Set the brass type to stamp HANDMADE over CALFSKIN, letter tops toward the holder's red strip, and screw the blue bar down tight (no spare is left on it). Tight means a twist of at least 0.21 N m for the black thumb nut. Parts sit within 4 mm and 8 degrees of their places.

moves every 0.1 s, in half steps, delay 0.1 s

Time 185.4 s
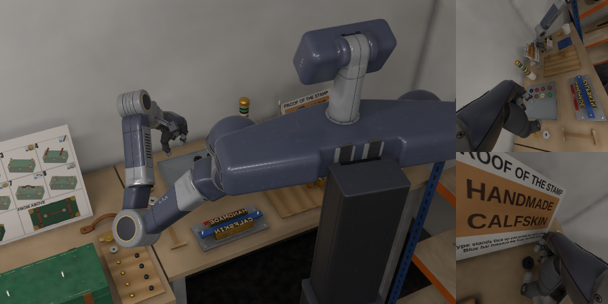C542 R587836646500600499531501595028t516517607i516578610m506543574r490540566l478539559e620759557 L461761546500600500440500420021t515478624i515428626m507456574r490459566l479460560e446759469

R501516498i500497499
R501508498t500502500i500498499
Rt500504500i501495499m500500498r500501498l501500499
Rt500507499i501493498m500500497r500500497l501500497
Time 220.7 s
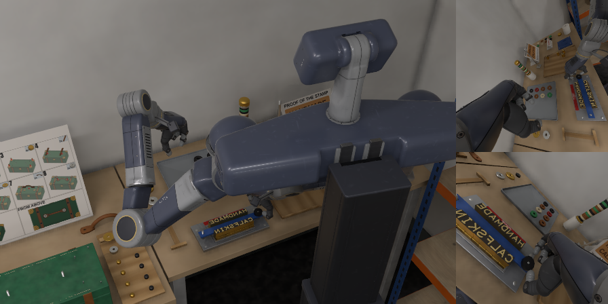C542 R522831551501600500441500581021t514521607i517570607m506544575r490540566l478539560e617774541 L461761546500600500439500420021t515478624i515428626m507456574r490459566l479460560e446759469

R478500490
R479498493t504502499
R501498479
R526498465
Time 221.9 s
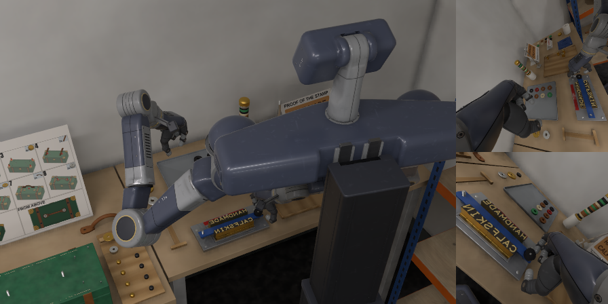C542 R526831548500600500441500581021t517522606i517572608m506544575r490540566l478539560e620774539 L461761546500600500439500420021t515478624i515428626m507456574r490459566l479460560e446759469

R475498521i500499500
R487498495i500501500
R488498485i500502500
R483498483t502502500
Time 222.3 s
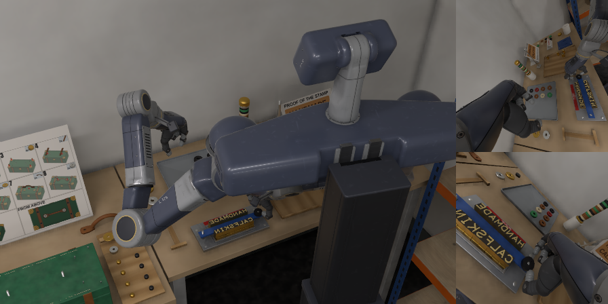C542 R522831551501600500441500581021t515521607i517570608m506544575r490540566l478539560e616774541 L461761546500600500439500420021t515478624i515428626m507456574r490459566l479460560e446759469

R479498488t503502500
R479498493
R501498479t503503499
R526500465
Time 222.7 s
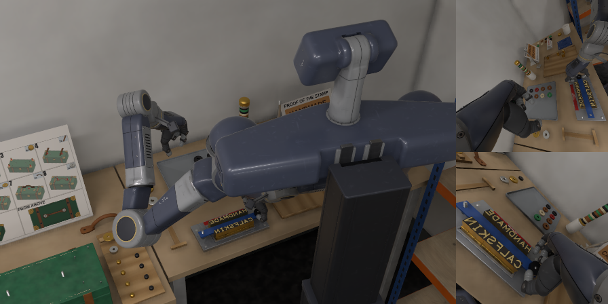C542 R519831548500600500441500581022t517521607i517572608m506544575r490540566l478539560e613775540 L461761546500600500440500420021t515478624i515428626m507456574r490459566l479460560e446759469

R527500478t500501499
R518498502
R517498512t499499500
R521500514i500497499e517488512
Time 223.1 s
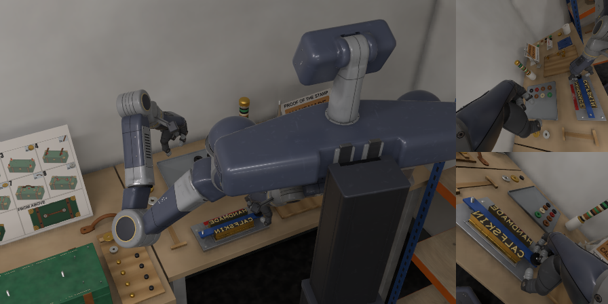C542 R523831545500600500441500581021t518523606i517574608m506544575r490540566l478539560e616776538 L461761546500600500440500420021t515478624i515428626m507456574r490459566l479460560e446759469

R523500508
R521500506
R501498520i500496499
R479498535i500496499
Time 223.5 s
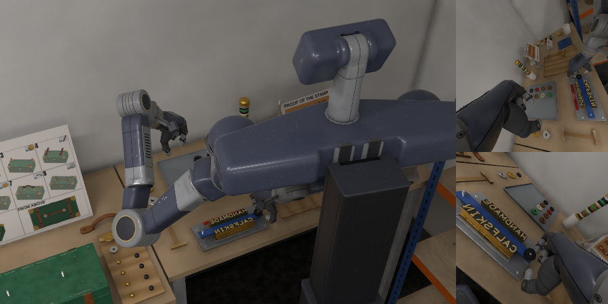C542 R526831548500600500441500581021t517522606i517572608m506544575r490540566l478539560e620774540 L461761546500600500439500420021t515478624i515428626m507456574r490459566l479460560e446759469

R476500519i500499500
R485500495i500501500
R486498484
R483500483
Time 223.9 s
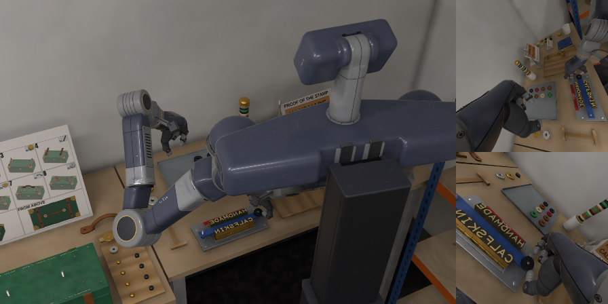C542 R522831551501600500441500581021t514521607i517571607m506544575r490540566l478539560e617774541 L461761546500600500439500420021t515478624i515428626m507456574r490459566l479460560e446759469

R478500490t504502499
R479498493
R501498479
R526498465t501503499e519504490
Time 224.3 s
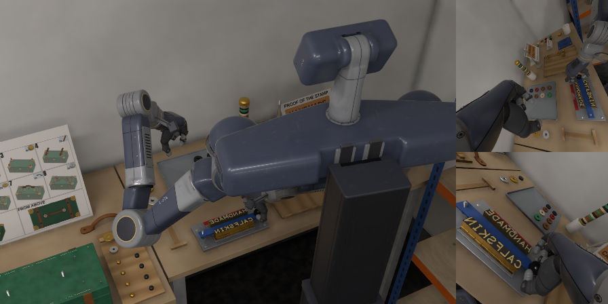C542 R519831548500600500441500580021t518521607i517571607m506544575r490540566l478539560e613775540 L461761546500600500440500420021t515478624i515428626m507456574r490459566l479460560e446759469

R527498478t500501500
R518498502t499500500
R519500513
R522500514t499499500
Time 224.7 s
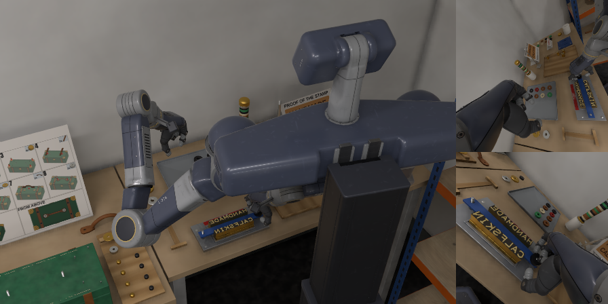C542 R522831545500600500441500580021t518523606i517574608m506544575r490540566l478539560e616776539 L461761546500600500440500420021t515478624i515428626m507456574r490459566l479460560e446759469

R524500509i499497499
R522500504i499496499
R507500509i500496499
R490498516
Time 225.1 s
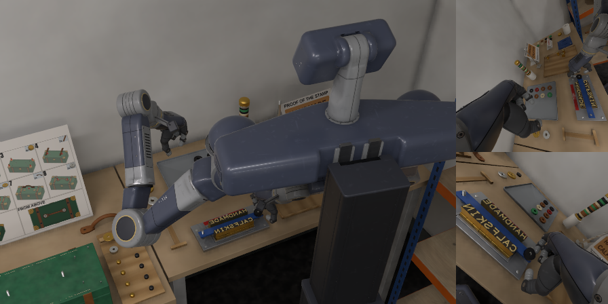C542 R527831548500600500441500581021t517522606i517572608m506544575r490540566l478539560e620774540 L461761546500600500439500420021t515478624i515428626m507456574r490459566l479460560e446759469

R481498506
R479500493i500501500
R489500490
hold
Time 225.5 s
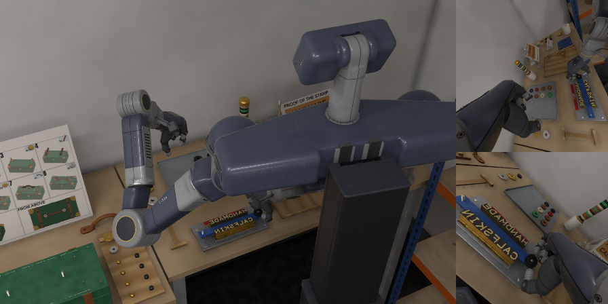C542 R522831548500600500441500581020t517522606i517571607m506544575r490540566l478539560e617775540 L461761546500600500440500420021t515478624i515428626m507456574r490459566l479460560e446759469

R503498499
hold
R501496498 L500498500
R503476499 L488496515500494500500
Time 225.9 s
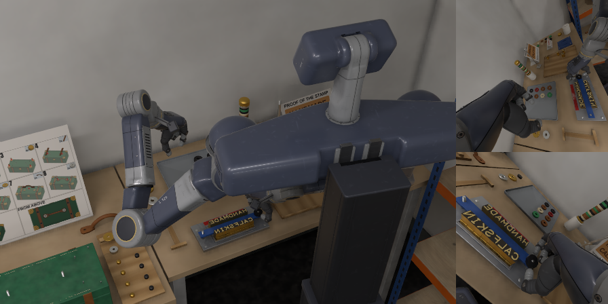C542 R522831548500600500441500581020t517522606i517571607m506544575r490540566l478539560e616775539 L461761546500600500439500420021t515478624i515428626m507456574r490459566l479460560e446759469

R503450499 L476500532500486500500
R508424503e501486520 L460520552499472502500
R518408504e506482525 L448542566499454502500
R541406515e529478525 L441560575500434500500
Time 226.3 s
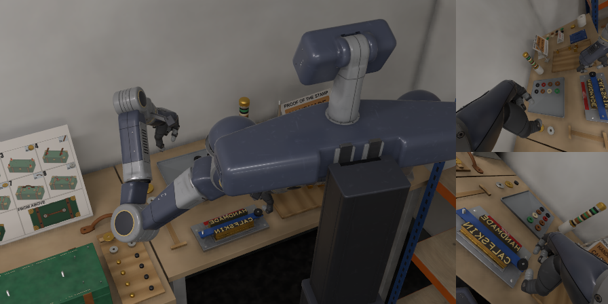C542 R523818549500600500441500581020t517522606i517571607m506544575r490540566l478539560e617774541 L454764555500600500453500412021t515478624i515428626m507456574r490459566l479460560e445758472

R567410526e555472520 L439568576502420501500
R582416532e571466515 L441574576501412503500
R590422534e579462509 L443578575501408503500
R593426536e585458501 L445582571503406503500
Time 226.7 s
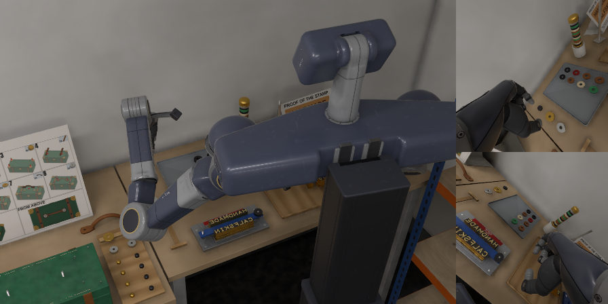C542 R537799554500600500441499581020t517522606i517571607m506544575r490540566l478539560e627768546 L440779572501600499511499401021t515478624i515428626m507456574r490459566l479460560e449763477

R593428536e589454489 L448586568503404503500
R595430536500496500500e595448479 L450592563501408503500
R596432539500490500500e600440466 L453596560501414503500
R596434539501482498500 L462596548501424504500
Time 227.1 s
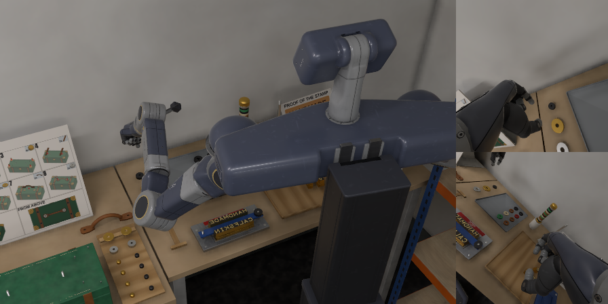C542 R557784563499600501439499579020t517522606i517571607m506544575r490540566l478539560e647758544 L428799586502600499572498430021t515478624i515428626m507456574r490459566l479460560e454766489

R597436537501476498500 L472590537502438505500
R599440538498470499500 L484582522503456503500
R599440538497466501500 L490570509501472503500
R597442537499464502500 L495556502501484503500
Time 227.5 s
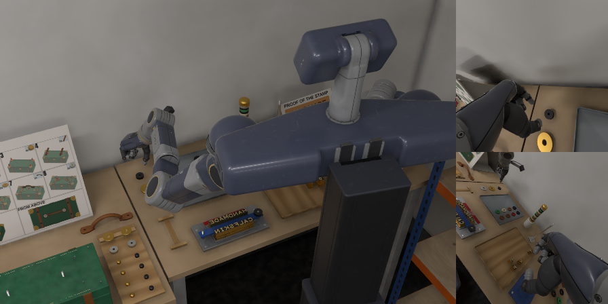C542 R579770572500600500425500566020t517522606i517571607m506544575r490540566l478539560e667743530 L423818594500600500593500464021t515478624i515428626m507456574r490459566l479460560e459765504

R595448536500466500500 L498540499
R590458534500472500500 L501520498
R580470531500476500500 L501506498
R561494524500482500500
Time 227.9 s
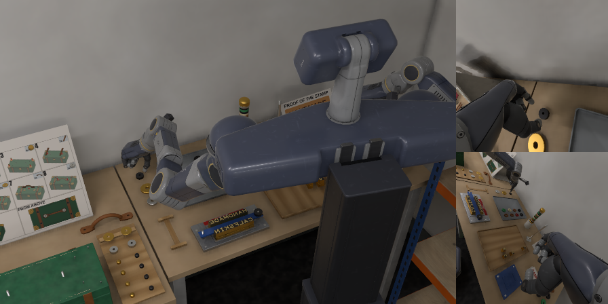C542 R599760580499600501412499548020t517522606i517571607m506544575r490540566l478539560e674736519 L422825594499600500595501469021t515478624i515428626m507456574r490459566l479460560e462765508

R543514516498488499500
R523514506
hold
hold
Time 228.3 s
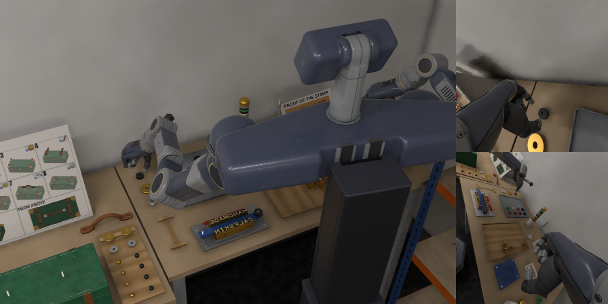C542 R607761584499600500409499541020t517522606i517571607m506544575r490540566l478539560e674737517 L422826594499600500595501469021t515478624i515428626m507456574r490459566l479460560e462765508

R499500497
Li500499500
Lt499504501i499495501
Lt500514502i499484502
Lt500525500i500476500
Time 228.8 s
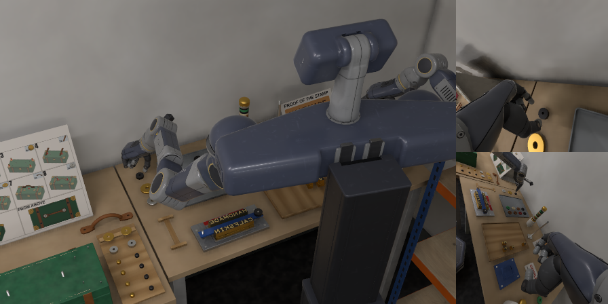C542 R607761584500600500409500541020t517522606i517571607m506544575r490540566l478539560e674737517 L422826594499600500595501469022t515479624i515427626m507456574r490459566l479460560e462765508

Lt500529498i500474498
Lt500522497i501481496
hold
hold
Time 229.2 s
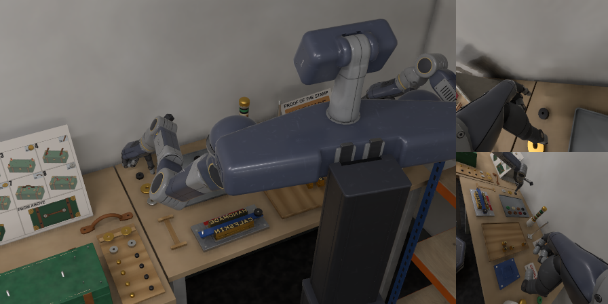C542 R607761584500600500409500541020t517522606i517571607m506544575r490540566l478539560e674737517 L422826594499600500595501469066t515509624i515398625m506456574r490459566l479460560e462765508

Li500499500
hold
hold
hold
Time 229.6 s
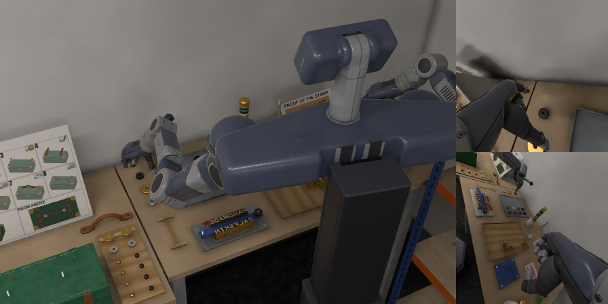C542 R607761584500600500409500541020t517522606i517571607m506544575r490540566l478539560e674737517 L422826594499600500595501469072t515512623i515394624m506456574r490459566l479460560e462765508

L501508498t500492502i499508502
L501518498501500498500t500488502i499511502
L503524499t500488501i500512501
L500524500t500490498i500512495
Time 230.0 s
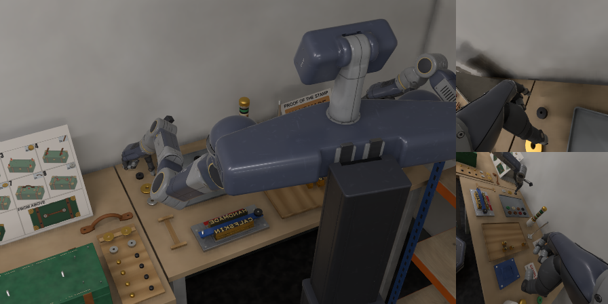C542 R607761584500600500409500541020t517522606i517571607m506544575r490540566l478539560e674737517 L422828594500600500595500469059t515504625i515403626m506456574r490459566l479460560e463765508

L500524500t500491493i500510491
L501524498500500500500t500489487i501513483
L501528496t501489484i502511486
L499528497t501489488i501509491
